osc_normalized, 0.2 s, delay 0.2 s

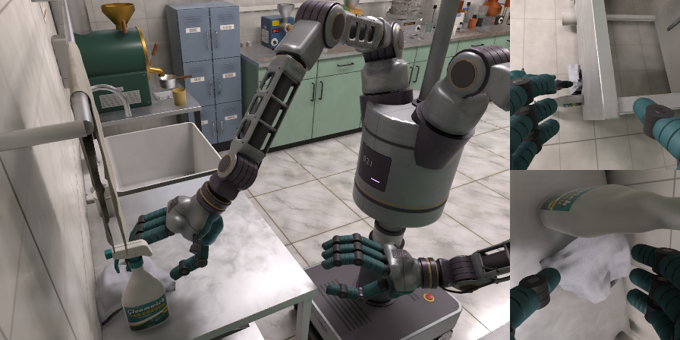R 974 101 976, 63 -17 -76, 73 -22 65, 99, tips 0 -65 232, 37 62 235, 0 63 235, -37 62 235. L 509 267 884, 80 -57 -17, -14 10 -98, 109, tips 0 70 232, 37 -68 235, 0 -68 235, -37 -67 235. Camera 1035 856 1695, -36 -78 -52, -91 42 0

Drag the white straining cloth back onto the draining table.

[-0.001, -0.008, 0.001, 0.000, 0.000, 0.000, 0.01, 0.000, 0.000, 0.000, 0.000, 0.000, 0.000, 0.000, 0.000, 0.000, 0.000, 0.000, 0.000, -0.003, -0.002, 0.001, 0.000, 0.000, 0.000, -0.09, 0.000, 0.000, 0.000, 0.000, 0.000, 0.000, 0.000, 0.000, 0.000, 0.000, 0.000, 0.000]
